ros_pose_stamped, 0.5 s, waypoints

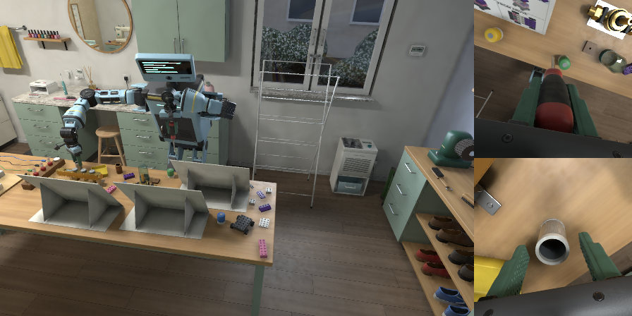R 452 -526 64, 0 0 -100, -43 -90 0, 61. L 405 135 353, -1 0 -100, 21 -98 0, 29. Base. Camera 1727 797 1057, -84 -18 -52, -23 97 3
right_pose: {position: {x: 0.4523, y: -0.5255, z: 0.0635}, orientation: {x: 0.976, y: -0.219, z: -0.001, w: 0.002}}
right_gripper: {position: 0.0612}
left_pose: {position: {x: 0.4053, y: 0.1350, z: 0.3528}, orientation: {x: -0.995, y: -0.103, z: 0.003, w: 0.001}}
left_gripper: {position: 0.0289}
base: {forward: 0.0000, left: 0.0000, turn_left: 0.000}

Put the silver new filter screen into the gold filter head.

right_pose: {position: {x: 0.4518, y: -0.5263, z: 0.0359}, orientation: {x: 0.976, y: -0.219, z: 0.000, w: 0.002}}
right_gripper: {position: 0.0534}
left_pose: {position: {x: 0.4052, y: 0.1350, z: 0.3528}, orientation: {x: -0.995, y: -0.103, z: 0.003, w: 0.001}}
left_gripper: {position: 0.0000}
